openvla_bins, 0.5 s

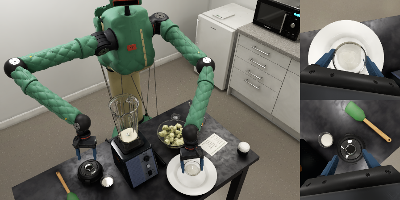R -336 308 1407, 3 93 38, -100 2 4, 74. L 225 367 1394, 9 96 28, -99 12 -8, 90. Camera 1267, -4 -75 -66

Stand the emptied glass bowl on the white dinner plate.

129 161 142 128 128 128 167 129 141 139 128 128 128 174
